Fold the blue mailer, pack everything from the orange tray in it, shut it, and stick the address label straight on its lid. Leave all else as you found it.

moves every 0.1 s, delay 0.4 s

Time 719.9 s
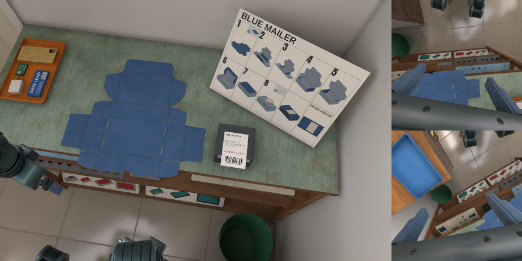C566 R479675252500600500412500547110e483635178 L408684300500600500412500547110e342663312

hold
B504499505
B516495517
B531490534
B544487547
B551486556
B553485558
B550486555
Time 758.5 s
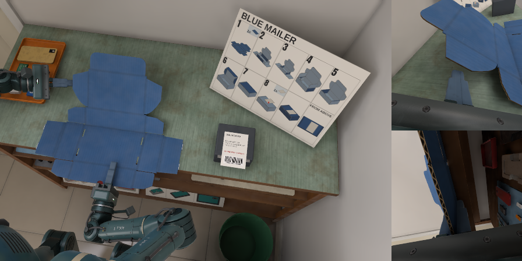C566 R437745329514500599500600500003e491702273 L405729395592535518501544410000e324687321

L499494495
L498487490
L496483487
L496482485e474490498
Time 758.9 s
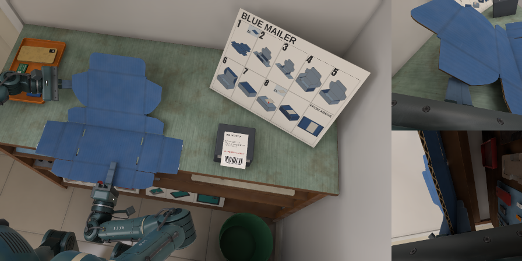C566 R437745329515500599500600500003e491703273 L409729395592535518501544410000e324687322

L497483483
L498485481
L497486479
R500500500499500499500 L497488478
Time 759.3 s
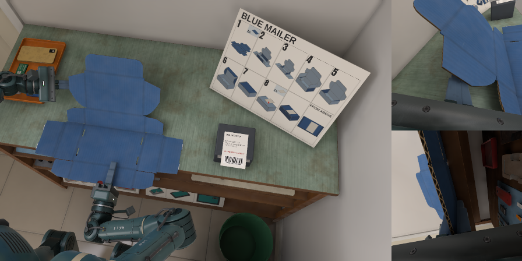C566 R437745329514500599500600500003e491703273 L408723390592535518501544410000e315684320

L496490478
L496491477
L496493476
L496495475
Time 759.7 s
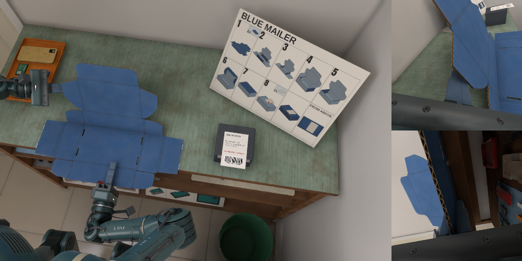C566 R437745329514499599500600501003e491703273 L406717382592535518501544410000e305681318

L497498475
L497500475
L496502476
L495504478
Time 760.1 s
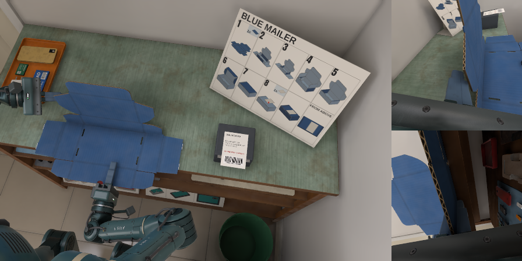C566 R437745329514500599501600500003e491703273 L405713372592535518501544410000e297678314

L497503486
hold
hold
hold
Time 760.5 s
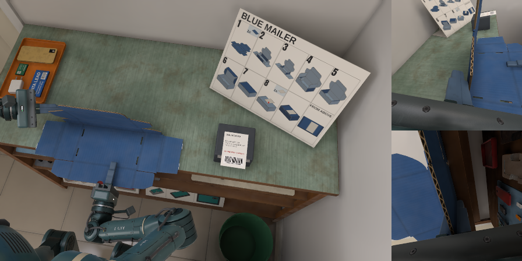C566 R437745329514500599501600500003e491703273 L403714361592535518501544410000e291676310

L498503490
L496506480
L496509476
L497511477
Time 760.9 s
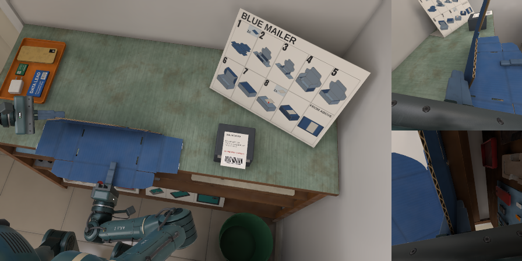C566 R437745329514500599501600500003e491703273 L402714359592535518501544410000e291676309

L497513479
L497514481
L497516482
L497518482
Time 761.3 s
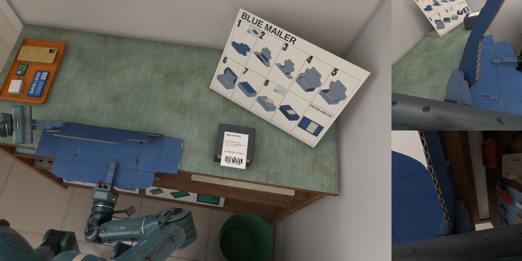C566 R437745329514500599501600500003e491703273 L401718349592535518501544410000e287677305

L498519483
L498520485
L499514490
hold
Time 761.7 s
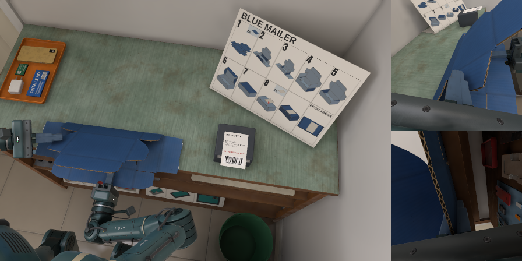C566 R437745329513500599501600500003e491703273 L400725342592535519501545411000e285681301

hold
hold
hold
hold
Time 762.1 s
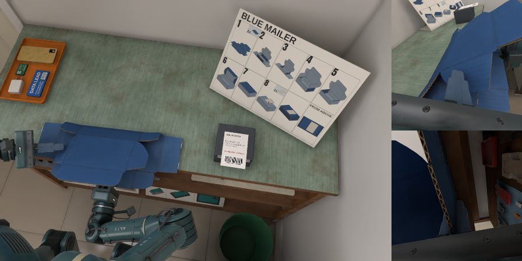C566 R437745329512500599501600500003e492702273 L399730338592534519502545411000e285685297

hold
hold
hold
hold
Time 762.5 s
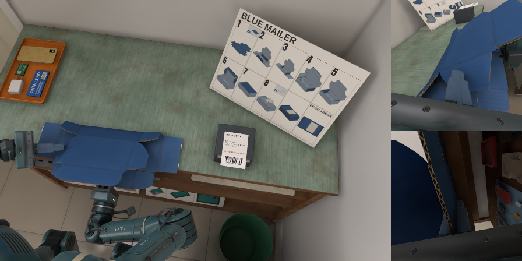C566 R437745329512500599501600500003e492702273 L399730338592534519501545411000e285685297

hold
hold
hold
hold
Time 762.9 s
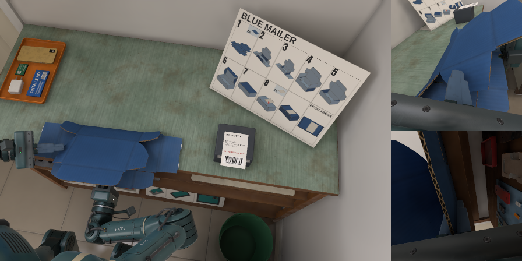C566 R437745329512500599501600500003e492702273 L399730338592534519501545411000e285685297

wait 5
L501491506
L503481513
L504477519e503480518
L504478522
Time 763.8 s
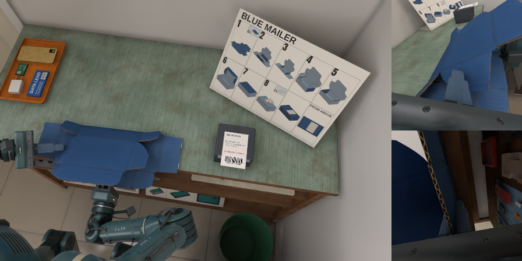C566 R437745329512500599501600500003e492702273 L399730338592534519501545411000e285685297

L504481524
L505484525
L505487527
L505489528
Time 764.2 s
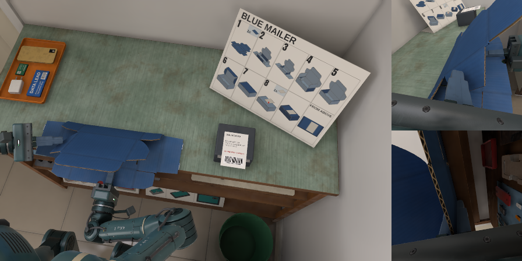C566 R437745329515500599501600500003e491702273 L400722344592535518501544410000e286678304

L505492529
L505494530
L504498530
L504500531
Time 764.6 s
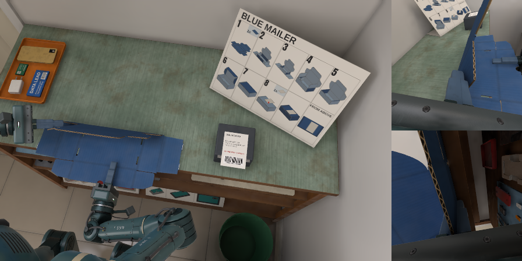C566 R437745329515500599501600500003e491703273 L402715355592535518501544410000e290676309

L505504530
L505507530
L504511529
L503512526
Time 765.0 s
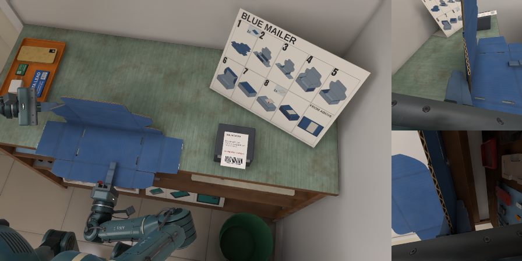C566 R437745329514500599501600500003e491703273 L404714368592535518501544410000e297678314

L502508515
L500503505
hold
hold
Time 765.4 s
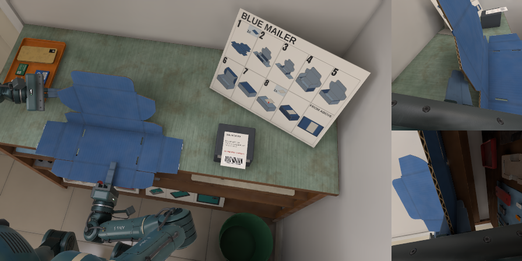C566 R437745329514500599501600499003e491703273 L406717381592535518501544410000e307682318

R500500500501500500514
R500500500501500500509
R500500500500500500500
hold
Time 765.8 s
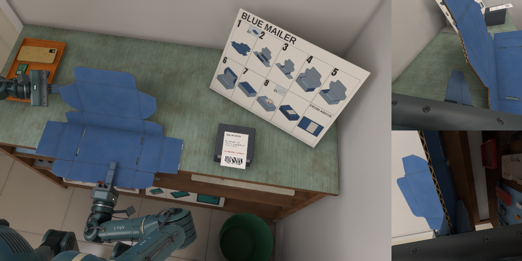C566 R437745329515500599501600500003e491703273 L406718384592535518501544410000e308683318

R500500500
R498500497500495500500
R497500494500491500500e513497492
R497501492500489500500
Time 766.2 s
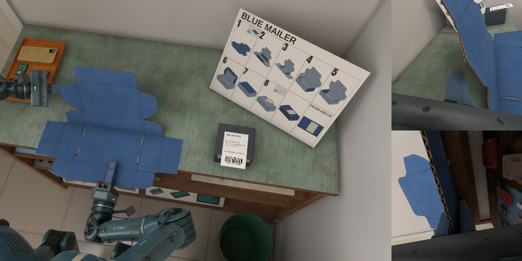C566 R437745329514500599501600500012e491703273 L406719384592535518501544410000e308683318

R496501492500488500500
R495500493500488501500
R496501493500489500500
R496501493500489500500
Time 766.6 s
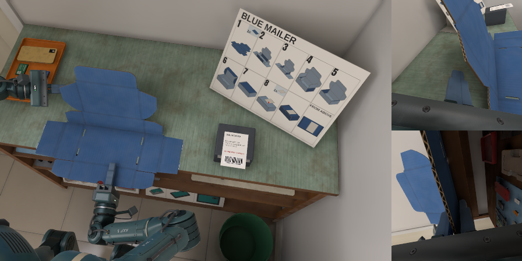C566 R436745327504500600501600500012e495701270 L406719384592535518501544410000e308683318

R496500493500488500500e511493495
R496500493500488500500e512494491
R497500493500489500500
R498500496
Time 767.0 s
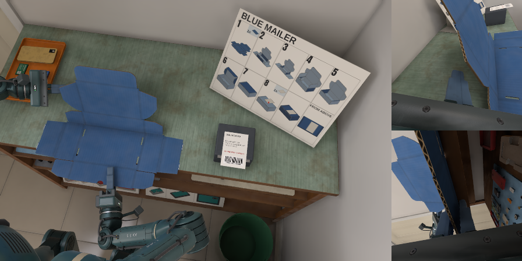C566 R434745324486500599501600500012e500698270 L406718384592535518501544410000e308683318

R499500499500498500500
hold
hold
R500500500500500500488
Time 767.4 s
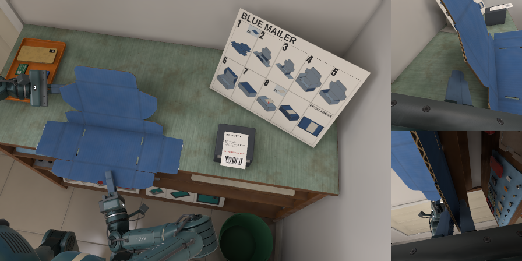C566 R433745322472500596500600500012e504695268 L406718384592535518501544410000e308683318

hold
hold
hold
hold
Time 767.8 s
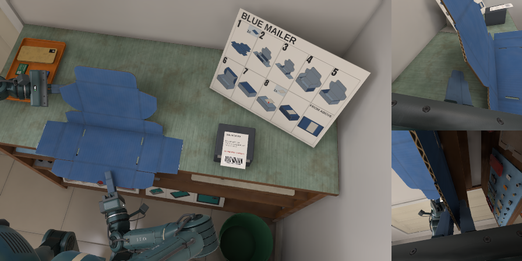C566 R433745321472500596500600500007e504695268 L406719384592535518501544410000e308683318

hold
R500500500494500501500
R500499500488500502500
R500498500485500503500
R500498500485500503500
R501498500484500503500
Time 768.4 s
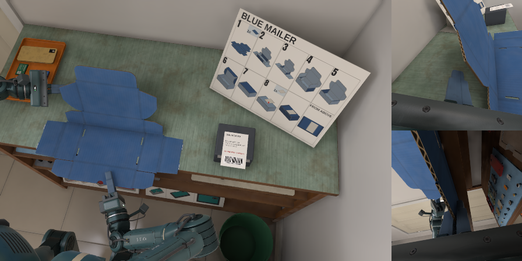C566 R433745321472501596500600499003e505694268 L406719384592535518501544410000e308683318

R501498501483500503500
R501499501483500503500e509482505
R500499502483500502500 Le500497502
R500499502483500502500
